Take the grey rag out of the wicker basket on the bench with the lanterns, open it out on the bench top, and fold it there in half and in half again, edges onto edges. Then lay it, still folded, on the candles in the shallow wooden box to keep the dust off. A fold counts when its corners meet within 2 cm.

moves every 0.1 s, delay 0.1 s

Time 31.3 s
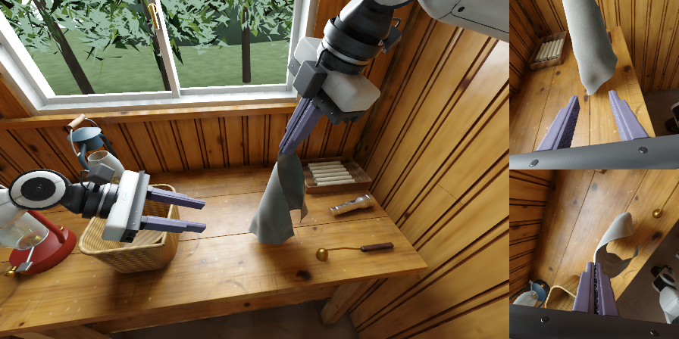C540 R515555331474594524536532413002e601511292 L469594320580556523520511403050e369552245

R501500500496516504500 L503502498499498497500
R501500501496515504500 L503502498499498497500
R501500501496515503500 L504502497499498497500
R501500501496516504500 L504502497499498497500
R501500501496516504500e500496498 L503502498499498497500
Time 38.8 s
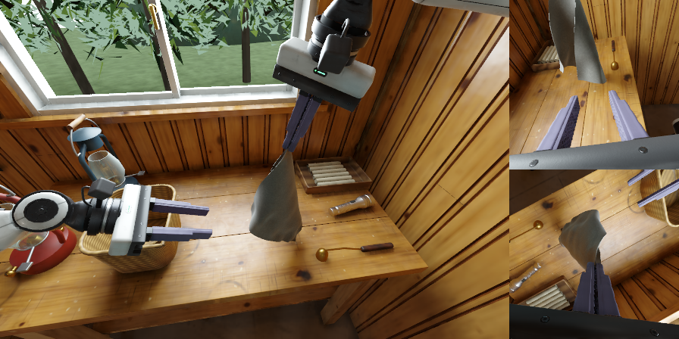C540 R517555335483596521415475547002e596502290 L472596317582550527527506404050e368554242

R500500500
hold
hold
hold
hold
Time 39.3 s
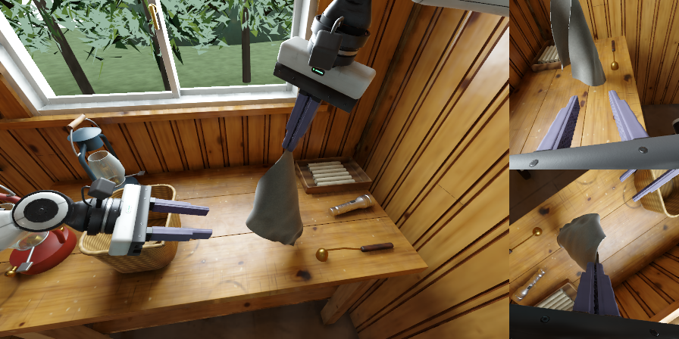C540 R517555335483596520419475553002e596502290 L472596317582550527527506404050e368554242

hold
hold
hold
hold
hold
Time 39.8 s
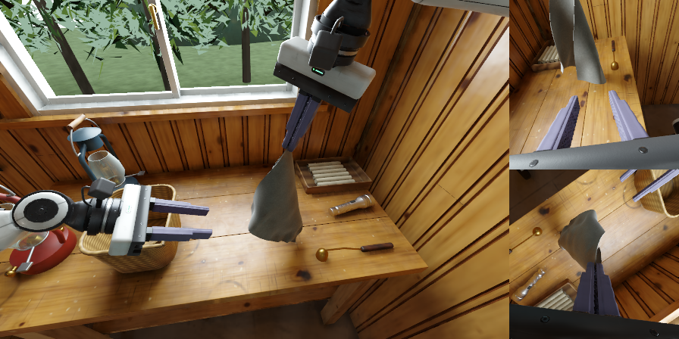C540 R517555335483596520419475553002e596502290 L472596317582550527527506404050e368554242

hold
hold
hold
hold
hold
